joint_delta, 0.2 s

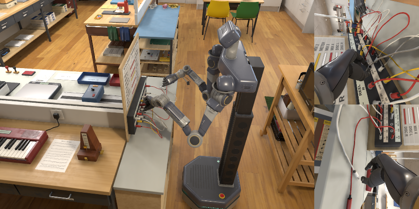R joints 48 7 3 96 56 -77 -121, 462 -411 48, 64 -32 -70, 55 83 12, 12, tips 15 28 124, 15 66 125, 6 43 74, -10 40 65, -21 39 59. L joints 38 39 -52 102 51 -71 -73, 554 93 173, 67 2 -74, -2 100 0, 1, tips 13 -36 124, 16 -59 125, 7 -45 63, -10 -43 56, -22 -42 50. Torso joints 665. Base. Camera 316 1390 1222, 9 -79 -61, -99 -11 -1

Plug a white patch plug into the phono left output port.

Rt501500500i500500500m500500500r500500500l501500499 L492509504486503505498499t502492498i501508498m500500500r500500500l500500500 B500500500
